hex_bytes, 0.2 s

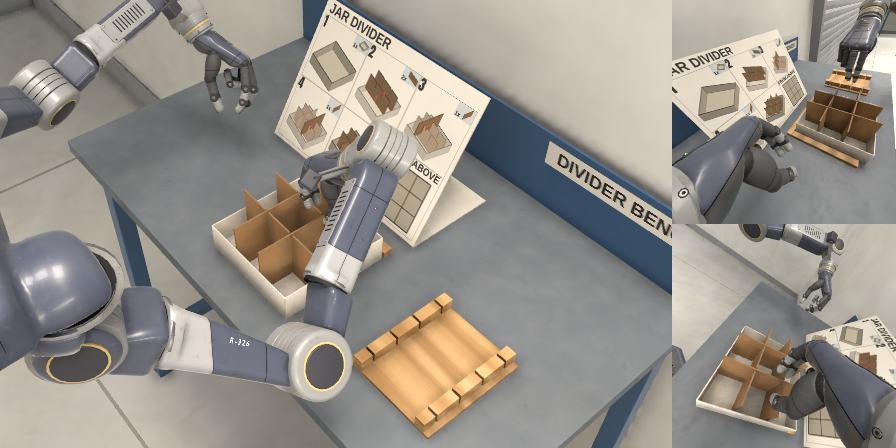R -21 910 919, -9 100 0, -53 -5 85, 31, tips 15 24 125, 24 70 126, 6 70 125, -10 40 66, -21 39 59. L -194 919 1203, -2 85 -53, -100 -1 1, 21, tips 15 -29 125, 24 -65 126, 7 -65 125, -10 -41 66, -21 -39 60. Base. Camera 1074, 0 72 70, 100 0 0

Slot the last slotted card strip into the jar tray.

7986AD7D57AB8B796EABF8008008008008008008008008008008008008008008008047FD801800800800C7A800800800800800800800800800800800800800800800800800800
